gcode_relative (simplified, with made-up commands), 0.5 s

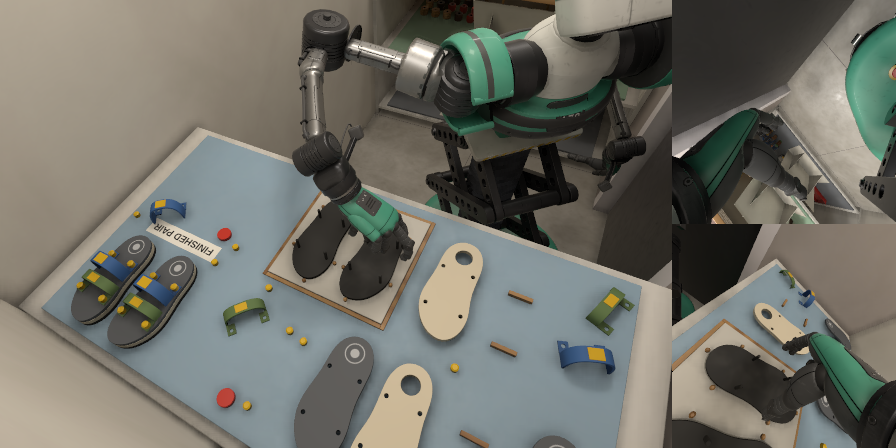R 298 -461 934, 4 -5 -100, 67 75 -1, 95, tips 15 -8 124, 24 102 126, 7 102 125, -10 40 66, -21 39 59. L 12 275 603, -77 -19 -61, -26 -78 57, 96, tips 15 12 123, 21 -106 124, 4 -106 125, -13 -107 122, -28 -104 102. Base. Camera 705 -572 1596, -58 5 -81, 23 97 -10

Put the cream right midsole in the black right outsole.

T1 G91 G1 X63.2 Y67.2 Z-0.1 A2.0 B2.0 C-0.4 S95.6
